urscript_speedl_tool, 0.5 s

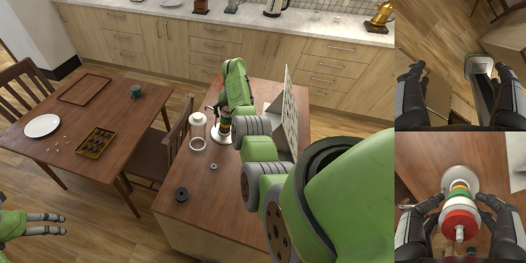R 140 665 648, 0 100 0, 77 0 -63, 58, tips 19 -37 147, 18 37 146, -18 37 146, -18 -37 147. L -451 595 115, 0 100 0, 88 0 47, 126, tips 18 74 147, 18 -74 147, -18 -74 147, -18 74 147. Base. Head -28 50. Camera 797, 0 77 64, 100 0 0

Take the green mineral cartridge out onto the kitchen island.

speedl(in_tool([0.000, 0.000, -0.002, 0.00, 0.00, 0.00]), a=5) # right
rq_move(151) # right
set_thumb([0.000, 0.010, 0.000]) # right
set_index([0.000, -0.011, 0.000]) # right
set_middle([0.000, -0.010, 0.000]) # right
set_ring([0.000, 0.011, 0.000]) # right
speedl(in_tool([0.000, 0.000, 0.000, 0.00, 0.00, 0.00]), a=5) # left
rq_move(0) # left
set_thumb([0.000, 0.000, 0.000]) # left
set_index([0.000, 0.000, 0.000]) # left
set_middle([0.000, 0.000, 0.000]) # left
set_ring([0.000, 0.000, 0.000]) # left
set_base([0.000, 0.000, 0.000])
set_head([0.00, 0.00])
